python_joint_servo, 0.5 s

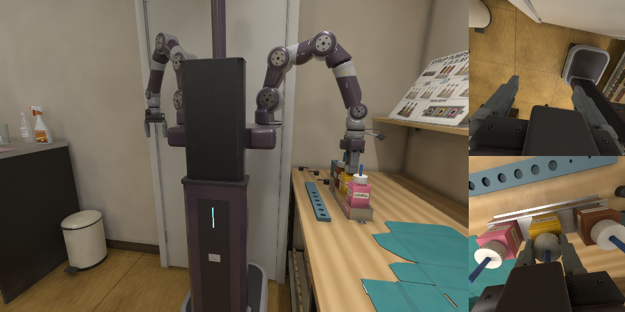R joints 102 14 51 93 0 23 169, -8 -514 144, 0 0 -100, 100 -1 0, 43. L joints 61 -1 40 111 0 30 -61, 197 443 231, 0 0 -100, 0 -100 0, 94. Torso joints 770. Base. Camera -907 -223 394, 95 19 -23, 19 -98 -1
right.servo_j([1.775, 0.238, 0.890, 1.618, -0.004, 0.394, 2.949])
right.gripper.move(0.043)
left.servo_j([1.073, -0.015, 0.703, 1.937, -0.002, 0.518, -1.072])
left.gripper.move(0.094)
torso.move(0.770)
base.move(0.000, 0.000, 0.000)

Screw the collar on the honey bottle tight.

right.servo_j([1.774, 0.236, 0.892, 1.621, -0.004, 0.392, 2.933])
right.gripper.move(0.055)
